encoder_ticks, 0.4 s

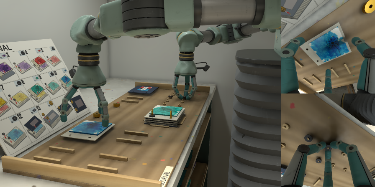R joints 67 57 -79 119 -139 107 116, 413 -279 24, 0 0 -100, -1 100 0, 14, tips 0 -15 146, 13 7 146, -14 8 146. L joints 88 26 -99 70 -119 97 -75, 605 187 58, 0 2 -100, 0 -100 -2, 130, tips 0 73 147, 63 -36 147, -63 -36 147. Torso joints 335. Base. Camera 201 937 325, 31 -92 -23, -95 -32 0
2809,2697,1151,3403,463,3270,3372,14,0,-15,146,13,7,146,-14,8,146,3052,2343,920,2841,698,3150,1190,130,0,73,147,63,-36,147,-63,-36,147,335,0,0,2048

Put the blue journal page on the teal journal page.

2886,2666,1166,3438,488,3361,3388,0,0,-12,144,8,5,143,-8,5,144,3052,2343,920,2840,699,3150,1190,130,0,73,147,63,-37,147,-63,-36,147,335,0,0,2048
